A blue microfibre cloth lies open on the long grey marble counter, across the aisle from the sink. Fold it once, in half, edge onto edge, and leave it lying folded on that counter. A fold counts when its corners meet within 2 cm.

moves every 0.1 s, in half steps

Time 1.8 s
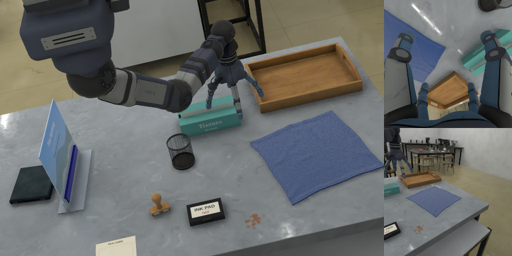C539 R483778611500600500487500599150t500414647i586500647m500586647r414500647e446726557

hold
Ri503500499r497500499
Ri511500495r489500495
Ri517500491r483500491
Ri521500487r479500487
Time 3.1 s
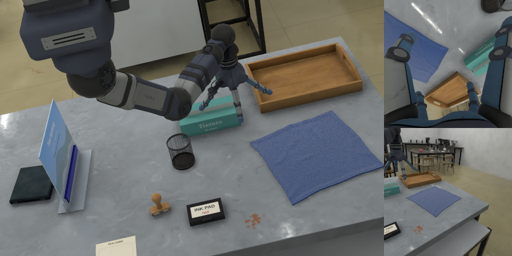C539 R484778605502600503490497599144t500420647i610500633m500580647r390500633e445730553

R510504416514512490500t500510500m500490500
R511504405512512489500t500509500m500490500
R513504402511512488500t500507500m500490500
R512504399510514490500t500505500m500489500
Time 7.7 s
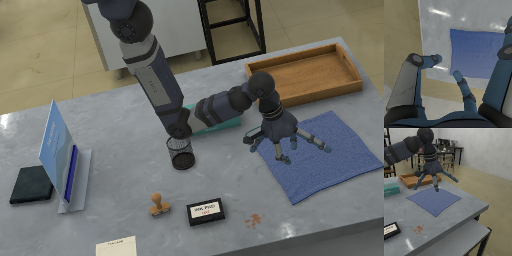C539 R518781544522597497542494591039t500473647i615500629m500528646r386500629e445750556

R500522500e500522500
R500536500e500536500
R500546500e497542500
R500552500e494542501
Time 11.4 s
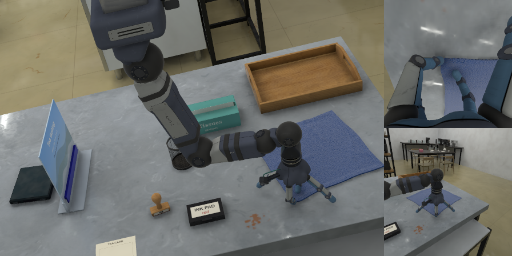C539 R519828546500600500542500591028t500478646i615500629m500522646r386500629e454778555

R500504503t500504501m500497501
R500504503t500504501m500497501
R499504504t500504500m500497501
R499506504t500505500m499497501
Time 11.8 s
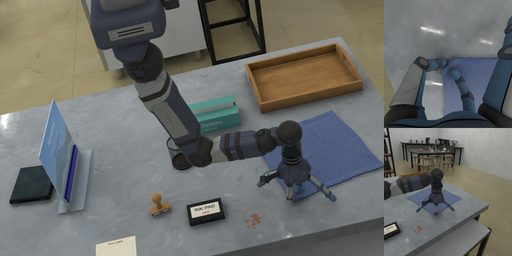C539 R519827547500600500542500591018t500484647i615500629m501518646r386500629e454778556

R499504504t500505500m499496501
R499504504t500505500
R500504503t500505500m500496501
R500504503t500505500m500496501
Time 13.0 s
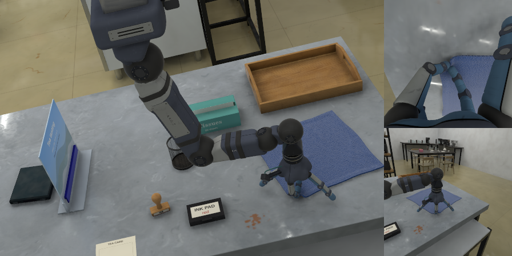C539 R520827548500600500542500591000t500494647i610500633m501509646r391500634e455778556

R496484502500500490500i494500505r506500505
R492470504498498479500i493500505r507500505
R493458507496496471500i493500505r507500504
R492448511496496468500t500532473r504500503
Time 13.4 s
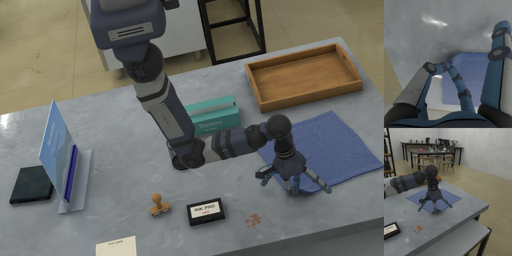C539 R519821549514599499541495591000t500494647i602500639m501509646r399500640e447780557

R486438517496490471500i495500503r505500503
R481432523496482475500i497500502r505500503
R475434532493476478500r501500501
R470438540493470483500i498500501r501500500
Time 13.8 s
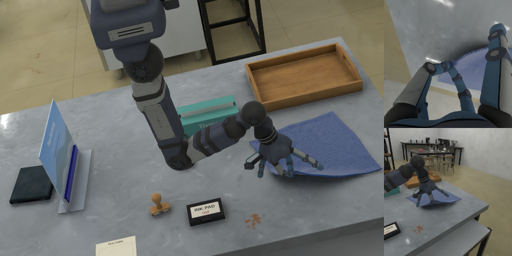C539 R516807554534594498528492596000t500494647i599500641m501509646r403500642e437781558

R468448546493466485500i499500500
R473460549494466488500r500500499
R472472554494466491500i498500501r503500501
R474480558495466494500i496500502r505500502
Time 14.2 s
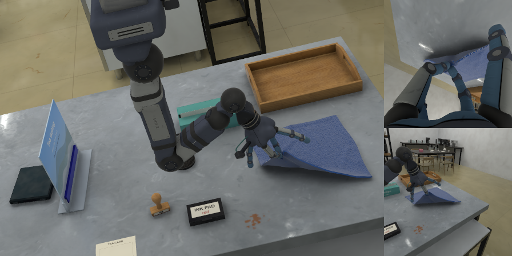C539 R510797565543590503502496600000t500495647i597500642m501509646r404500642e430782559

R476488559497466498500r506500503
R481494555498468499500
R489498534498480499500i498500501
Ri498500501
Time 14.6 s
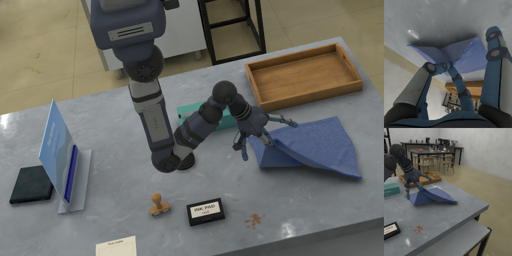C539 R506796576543590510481499598000t500495647i593500644m501509646r410500645e428781558

hold
R500500500502500501500
Ri499500500
hold
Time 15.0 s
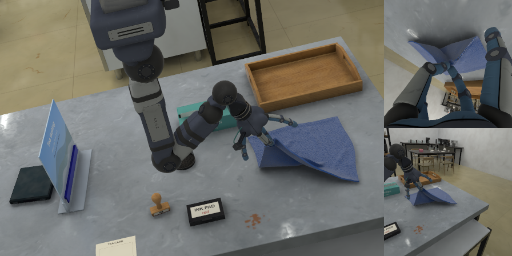C539 R505796576543590510481498598000t500495647i591500645m501509646r410500645e428781558

Ri499500500
Ri499500500
R498500503
R488504521503498502500
R475510543504494505500
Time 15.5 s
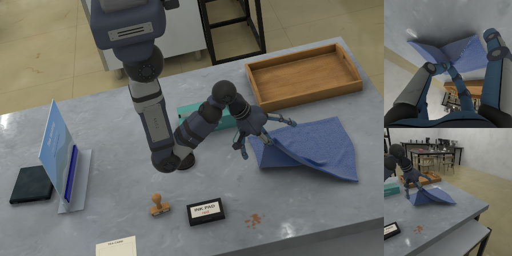C539 R504796578542590511480497598000t500495647i590500645m501509646r410500645e428781558

R468516560504490508500
R468522566504484508500
R474526565500476510500
R480532559495470511500
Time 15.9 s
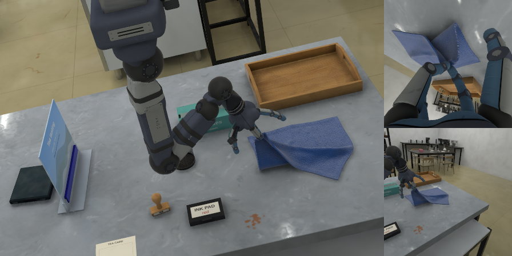C539 R498800590536592516472494596000t500495646i590500645m501509646r410500645e427781557

R490534552491468509500
R496534544489466505500
R500534539489466505500
R499536536489466505500
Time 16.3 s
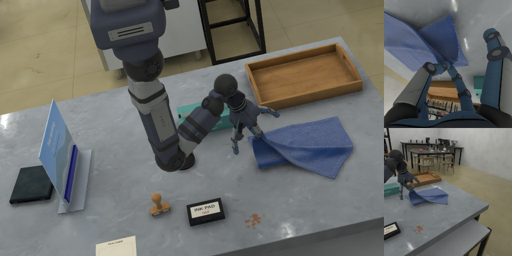C539 R496808602526595517447500585000t500495646i590500645m501509646r410500645e431782559

R500538532487468508500
R500538527486470512500
R500538527484474516500t500531474
R498538523484476516500
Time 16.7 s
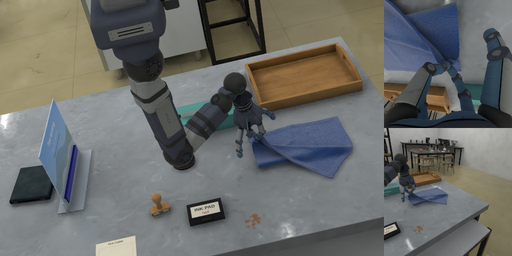C539 R496817608514598511429503570000t500495646i590500645m500509646r410500645e438781564

R499532519488480514500
R500526514492484511500
R499514509495492507500
hold
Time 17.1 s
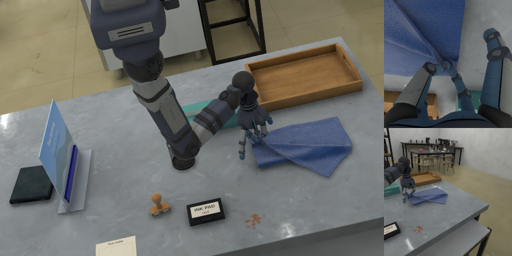C539 R495822611505600505421501561000t500495646i590500645m500508646r410500645e442780568

hold
hold
Rt500531475m500459462
Rt500520484i506500497m500470475r494500497
Rt500497495i517500491m500496493r485500491
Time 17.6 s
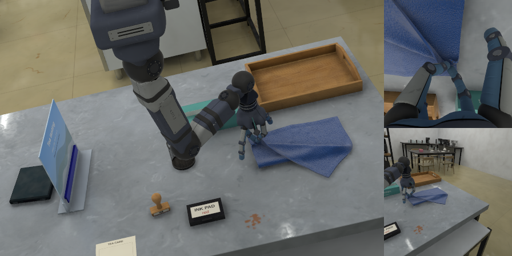C539 R495822611505600505421501561000t500494646i593500643m500509646r407500644e442780568

Rt500480500i520500488m500516500r481500489
Rt500478501i516500490m500520502r484500489
Rt500480502i510500492m500521503r488500491
Rt500493501i506500495m500510502r496500496
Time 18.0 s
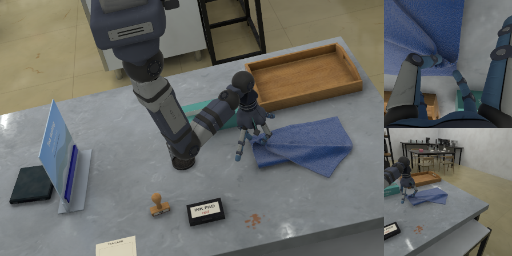C539 R495822611505600505421501561040t500471646i612500632m500527646r389500633e442780568

Rm500503500
Rt500502500m500499500r497500497
hold
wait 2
R500498500
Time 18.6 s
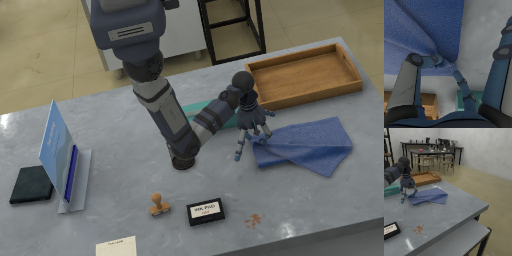C539 R495822611505600505421501561039t500473646i615500629m500528646r386500629e442780568

R501486498502502497500
R504472498507504490500
R510460490512508486500
R518452481514514483500
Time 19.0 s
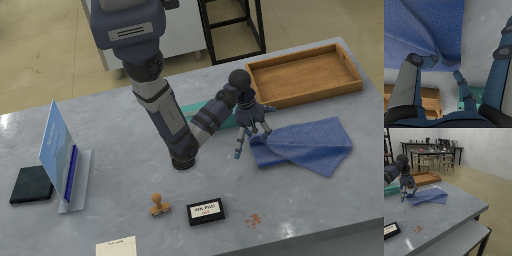C539 R496817610512599510423503564039t500473646i615500629m500527646r386500629e440781566

R536454466511522484500
R551464455509528487500
R564474447507532490500
R567480442505534493500
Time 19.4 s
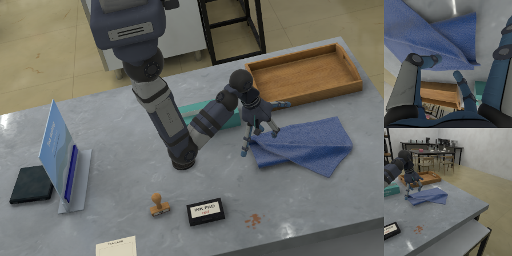C539 R507808601524596514438504578039t500473646i615500629m500527646r386500629e441781564

R571490440503534500500
R574496440500534503500
R575502438498534506500
R575508438498534510500
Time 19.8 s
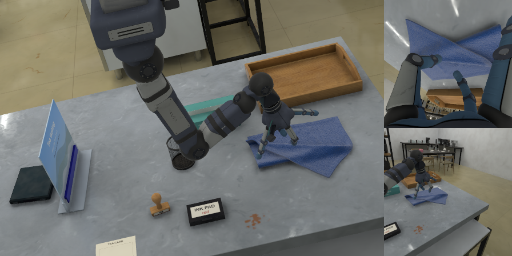C539 R523807588525596509460502591039t500473646i615500629m500527646r386500629e451779565

R573510441498532513500
R569510443498530513500
R563510449497526518500
R557510454497522522500
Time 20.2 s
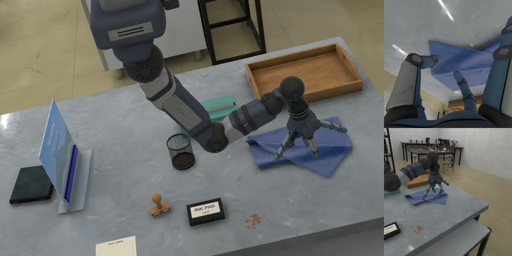C539 R538810575514599503481500598039t500473646i615500629m500527646r385500629e468773564

R549508461495520521500
R540508467497516518500
R524504480499508509500
hold
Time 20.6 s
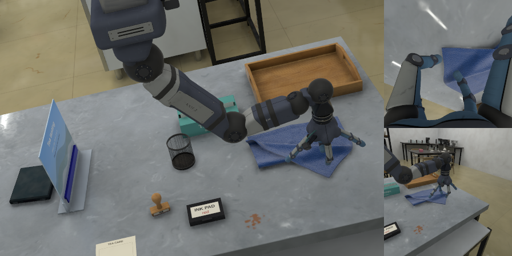C539 R546811568502600501492499600039t500473646i615500629m500527646r385500629e480766563

hold
R500500503500500500500
hold
hold
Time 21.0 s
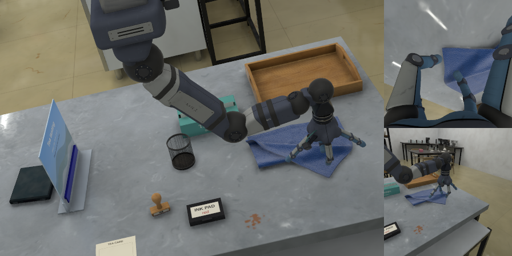C539 R546811568502600500493500600039t500473646i615500629m500527646r385500629e481765563

R500520500499498502500
R499538502499498504500
R500546503500498503500
R500548503500498500500
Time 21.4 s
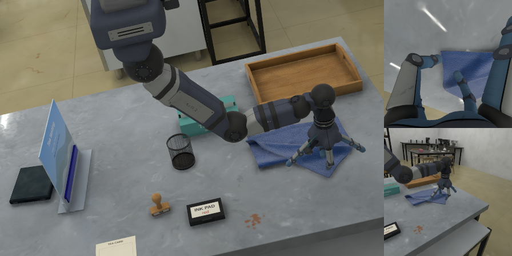C539 R546818569500600500491500600039t500473646i615500629m500527646r385500629e481765563

R499546502
R499538502
R502528501
R500520500
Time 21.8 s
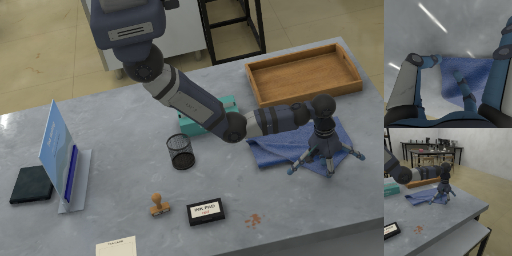C539 R546827569499600500491500600039t500473646i615500629m500527646r385500629e480766563

R500510500
hold
Rm499501501
R498504499
Rt500501500m499500501
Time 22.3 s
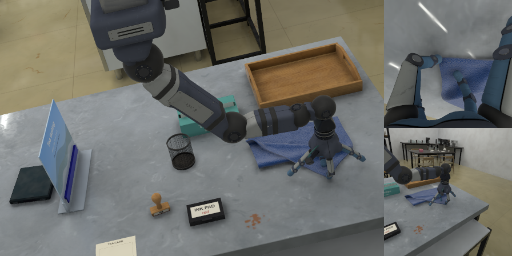C539 R546828569500600500491500600038t500473646i615500629m501527646r385500629e480766563

R499504502t500504500m499497501
R498504503
R498504503t500504501m499497501
R498504503t500504501m499497501
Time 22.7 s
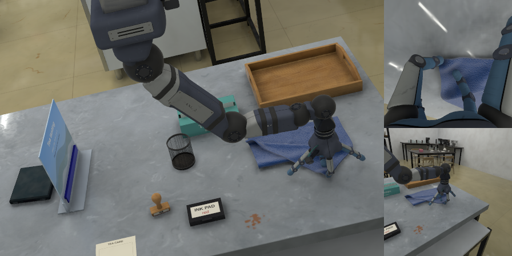C539 R546827570500600500491500600029t500477647i615500629m501523646r385500629e480766563

R498504503t500505500m499496501
R498504503t500506500m499496501
R498504503t500506500m499496501
R498504503t500505500m499496500
